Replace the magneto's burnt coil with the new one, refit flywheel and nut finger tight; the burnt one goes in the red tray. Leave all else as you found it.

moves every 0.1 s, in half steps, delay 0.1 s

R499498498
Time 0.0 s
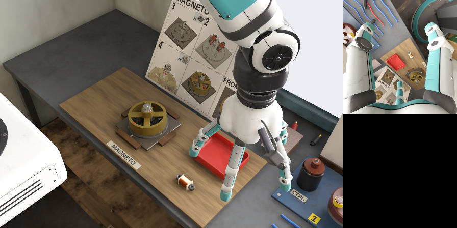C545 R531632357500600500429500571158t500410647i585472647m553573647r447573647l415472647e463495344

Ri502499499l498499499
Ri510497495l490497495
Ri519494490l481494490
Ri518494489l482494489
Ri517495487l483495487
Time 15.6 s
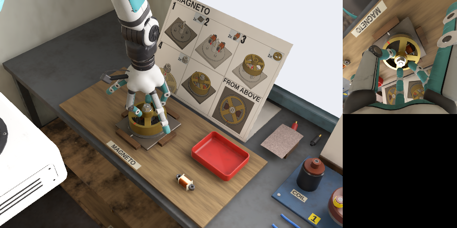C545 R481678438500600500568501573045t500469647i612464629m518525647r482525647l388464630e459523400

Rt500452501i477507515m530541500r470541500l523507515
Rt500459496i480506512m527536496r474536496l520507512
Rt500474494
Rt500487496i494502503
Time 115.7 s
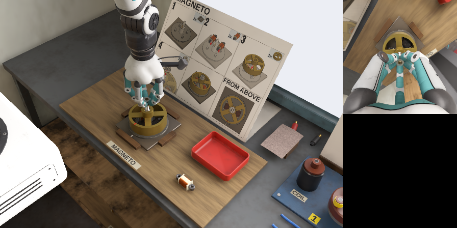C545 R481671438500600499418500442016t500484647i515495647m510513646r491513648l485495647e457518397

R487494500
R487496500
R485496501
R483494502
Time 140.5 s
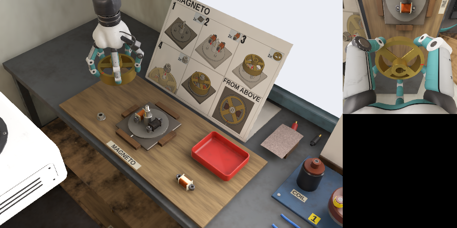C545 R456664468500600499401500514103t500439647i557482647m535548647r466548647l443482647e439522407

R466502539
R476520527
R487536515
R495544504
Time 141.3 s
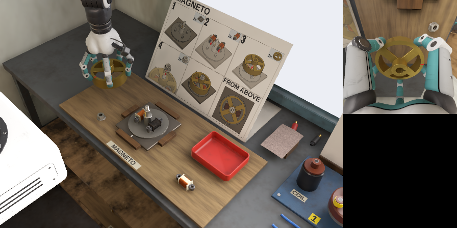C545 R450679477500600500401500514103t500439647i557482647m535548647r466548647l443482647e437536416

R501526497
R501522497
R499518498
R500514496
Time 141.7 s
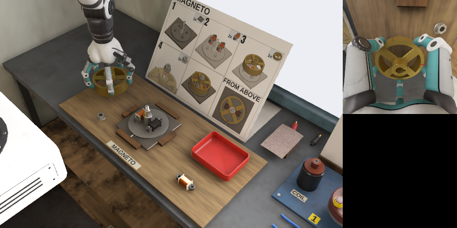C545 R450686477500600500401500514103t500439647i557482647m535548647r466548647l443482647e438541418

R500510496
R500506496
R499504498
R499500498
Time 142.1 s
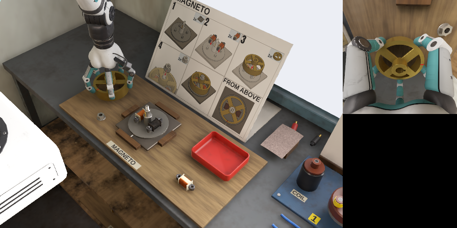C545 R450690476500600500401500514103t500439647i557482647m535548647r466548647l443482647e438544419

R499498498
R501496497
R501496497
R501498497
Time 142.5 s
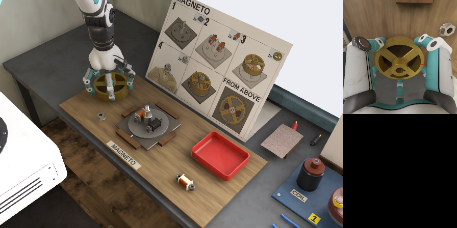C545 R450691477500600500401500514103t500439647i557482647m535548647r466548647l443482647e438544419

R498498496
hold
hold
R501494497
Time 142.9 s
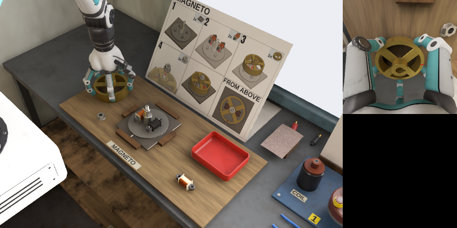C545 R450691477500600500401500514103t500439647i557482647m535548647r466548647l443482647e438545419

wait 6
R499498498t500518498i474509495m484477495r515477495l526510495
Rt500507499i490504499m494491499r506491499l510504499
Rt500499500i500500501m500500501r500500501l499500500
Ri501500500m500501500r500501500
Rr500501500
Rt500499500m500500499r499500500l499500500
Rt500498500i501499500m501501500r498501500l498499500
Rt500494500i505498500m504506500r495506500l494498500
Rt500492500i510497500m506509500r494508500l491497500
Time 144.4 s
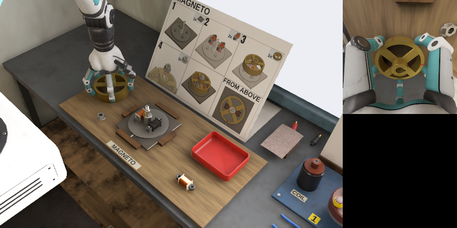C545 R450692477500600500401500514110t500436647i560480647m537550647r463550647l440480647e438545419

Rt500492500i509497500m506508500r494508500l491497500
hold
Ri502499500
hold
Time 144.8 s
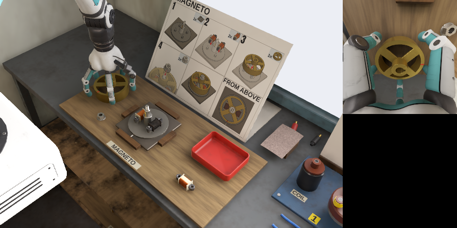C545 R450692477500600500401500514130t500427647i570477647m543559647r457559647l431477647e438545419

hold
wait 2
R501492497t500505500i498501500m498498500r501499500l502501500
R501486497t500509500i495502500m496495500r503496500l506502500
R500480496500498500500t500511500i492503500m494492500r505493500l509503500
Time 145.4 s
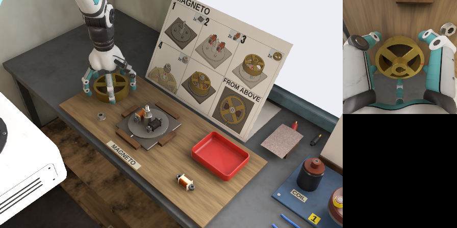C545 R450690477500600500401500514124t500431647i568478647m541557647r458558647l433478647e438544419

R500476496t500508500i490503500m494491500r506491500l510503500
R499470498500498500500t500505500i489503500m494491500r506491500l510504500
R499466498t500492500i490503500m497496500r506491500l509503500
R499462498500498500500t500490500i496501500m497496500r503497500l505502500
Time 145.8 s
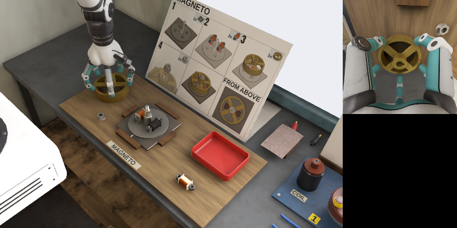C545 R450685477500600500401500512104t500437647i556482647m535547647r465547647l444482647e438540417

R501458497500496500500t500495500m499500500r500500499l501500500
R501452497t500509500i492503499m494492499r505494499l508502499
R502448495500496500500t500505500i499501500m499499500r501499500l501500500
R507446488500492500500t500505500i499500500m500499500r501499500l501500500
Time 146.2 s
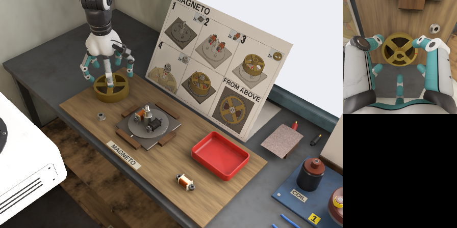C545 R450675476500600500400500510097t500437647i550484646m531543646r469543646l450484646e437532414

R517450476500486500500t500505499l498500500
R528466462500478500500t500505500l499500500
R536484451500474500500t500505500
R541494447500472500500t500504500i495502500m496495500r503495500l506502500
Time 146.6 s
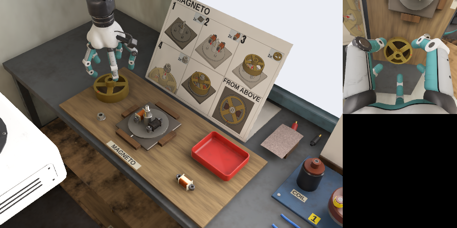C545 R455668469500600500400500495095t500442647i552483647m532544646r468544646l448483647e440524409

R540498445498472501500t500512498i484506497m489486497r510486497l516505497
R540498445500472500500t500502500i501500500m500501500r499501500l499499500
R540498445499472498500
R539498448499474498500m506508501l491497501
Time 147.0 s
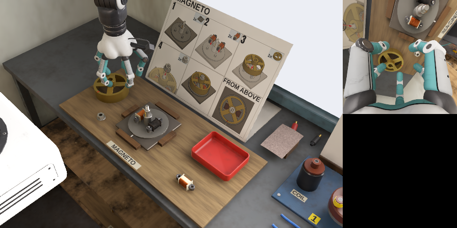C545 R464668458500600500404500473086t500447646i548484646m529541646r470541646l452484646e445520404

R536500451500476500500
R534500455500478500500
R530496461500482500500
R525496465500484500500
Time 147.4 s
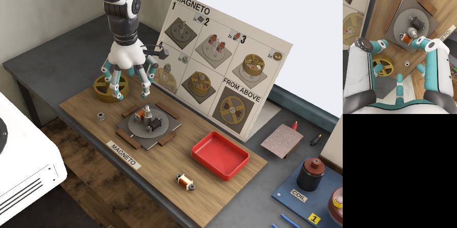C545 R472668449500600500409500458092t500446647i551483647m532544646r468544646l449483646e450518400

R522498467500484500500
R520498473500486500500
R517498476499488498500
R515498480499490498500
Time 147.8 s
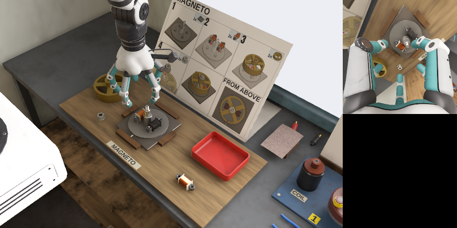C545 R476668443500600500415500448093t500446647i551483647m532544646r468544646l448483646e453517398

R512498483500494500500
R511498486500494500500
R508498489500494500500
R506498488500496500500
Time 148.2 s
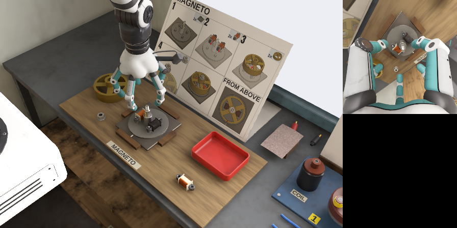C545 R478668440500600500417500444093t500446647i551483647m532544646r468544646l448483646e454516397

R506498488500496500500
hold
hold
hold
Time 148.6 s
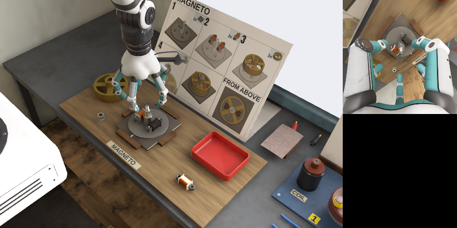C545 R479668439500600499418500442093t500446647i551483647m532544646r468544646l448483646e455516396

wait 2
R500498496
hold
R501498497
Rt500501500i512496500m495494501r505494501l488496500
hold
Ri512496499m495493500r505493500l488496499
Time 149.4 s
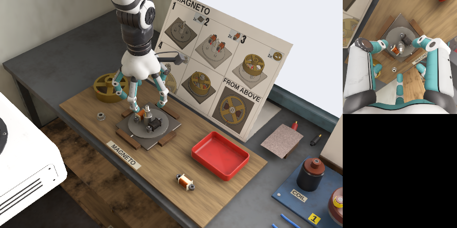C545 R479668439500600499418500442086t500446647i560481647m529540647r471540647l440480647e455516396

Ri512496499m495493500r505493500l488496499
Ri512496498m495493500r505493500l488496498
Ri512496498m495493500r505493500l488496498
Ri512496497l488496497
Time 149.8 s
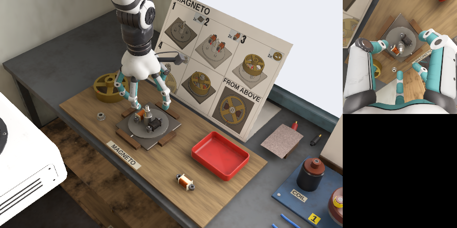C545 R479668439500600499418500442072t500447647i574476645m523532647r477532647l426476645e455516396

Ri512496497l488496497
Ri512496496m500499500l488496496
Ri511496496l490497497
Ri509497497l492498497
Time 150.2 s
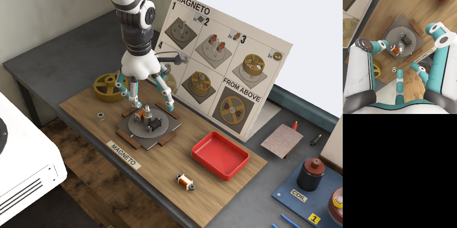C545 R479668439500600499418500442068t500447647i588471641m522530647r479530647l412471641e455516396

Ri507498498l494498498
Ri505498498l495498498
R500500496i505498498l495499499
R504504494500496500500i505498498l496499499
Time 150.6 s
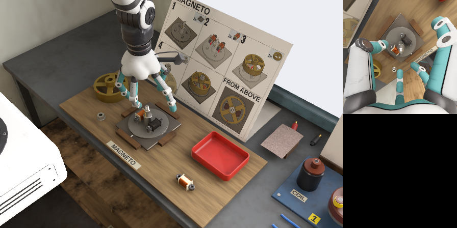C545 R479668439500600499418500442068t500447647i596469639m522529647r479530647l405469639e455516396

R506508490500494500500i505499498l496499498
R508512489500494500500i505499498l495498498
R509514487500492500500i504499498
R510516484502490499500i504499498l496499498
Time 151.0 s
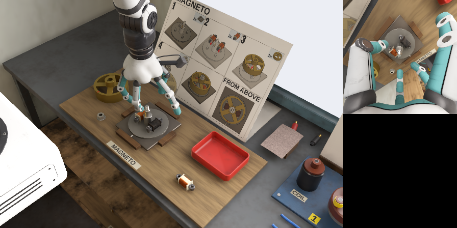C545 R481671437500600499421500438068t500447647i602467636m522529647r479530647l399467636e457518397

R512516483502490499500i504498498l496499498
R512516483500492500500i503499498l496499497
R511516486500492500500l497499498
R509514487500492500500
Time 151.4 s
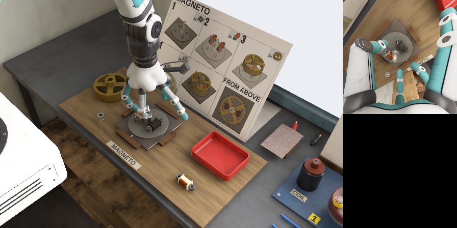C545 R483675434500600500426500433068t500447647i606466634m522529647r479530647l395466634e460520397

R506510490500494500500
R506506490500496500500
R505506493500496500500
R505506493500496500500
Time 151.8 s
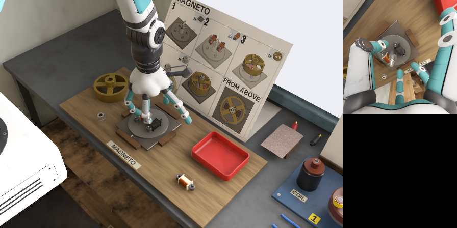C545 R485677433500600499428500430068t500447647i606466634m522529647r479530647l394466633e461522397

R504504494
hold
hold
hold
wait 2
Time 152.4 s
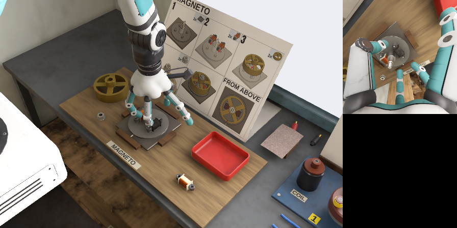C545 R485678432500600499429500429068t500447647i606466634m522529647r479530647l394466633e462522397

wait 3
R501504497
R501508497
R499512498
R499514498
R499516498
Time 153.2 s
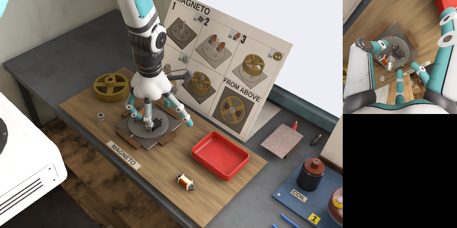C545 R485680432500600499429499429068t500447647i606466634m522529647r479530647l394466633e462524399

R501520497
R501522497
R501522497
R498520496
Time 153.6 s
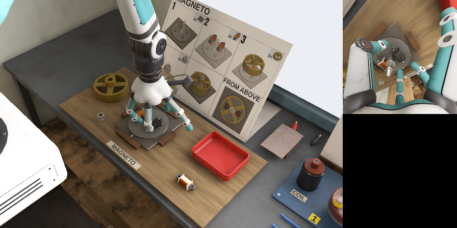C545 R485685432500600499429499429068t500447647i606466634m522529647r479530647l394466633e464528401

R499516498
R499514498
R499512498
R499508498
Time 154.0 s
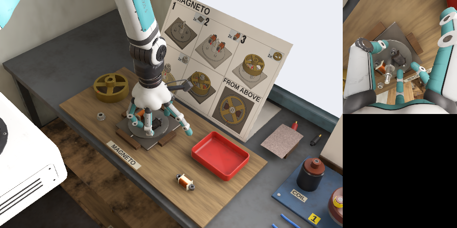C545 R485689432500600499429500429068t500447647i606466634m522529647r479530647l394466633e465531402

R500506496
R500504496
R501504497
R499502498
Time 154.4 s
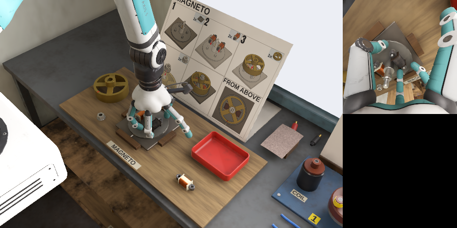C545 R485690432500600499429500429068t500447647i606466634m522529647r479530647l394466633e465533402

R499502498
hold
hold
Rr499500500
Rr499500499
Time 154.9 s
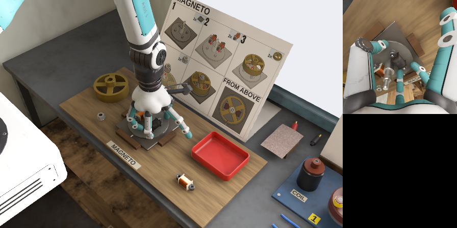C545 R485691432500600499429500429068t500447647i606466634m522530647r478529646l394466633e465533403

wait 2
Rm500500499
Rt500508500r504496501
Rt500514500m497496501
Rt500513500m497496501r503496501
Rt500507500m497496501r503496501
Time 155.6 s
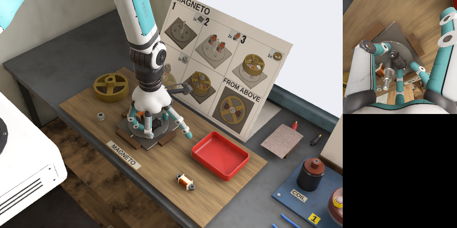C545 R485691432500600499429500429055t500459647i606466634m520527647r481526647l394466633e465533403

Rt500504500m497496501r503496501
Rt500505499m497496501r503496501
Rt500507498m496495500r503496501
Rt500508498m496495500r503495500
